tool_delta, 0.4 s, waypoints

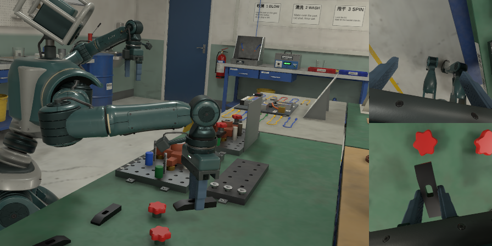R 51 369 777, 0 100 -1, -34 1 94, 26. L -217 204 1650, 0 100 0, 52 0 -86, 110. Base. Camera 467, 2 24 97, 100 -7 0

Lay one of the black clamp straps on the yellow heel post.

R430640474500500471474 L500500500500500500500
